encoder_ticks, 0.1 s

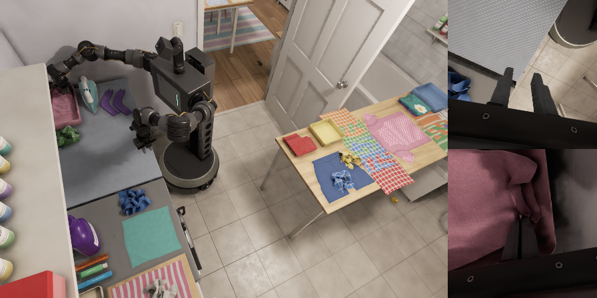R joints 102 50 -130 57 -75 -4 -64, 531 -689 873, -7 -46 -89, -30 -84 45, 2. L joints 124 25 -113 123 -67 22 92, 437 174 1003, 0 0 -100, -100 8 0, 28. Torso joints 680. Base. Camera 775 970 2238, -45 -34 -83, -71 70 9
3206,2619,573,2702,1189,2004,1320,2,3463,2336,764,3453,1285,2294,3091,28,680,0,0,2048

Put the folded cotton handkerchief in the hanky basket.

3206,2622,572,2701,1191,2003,1317,0,3463,2336,764,3453,1285,2294,3091,28,680,0,0,2048
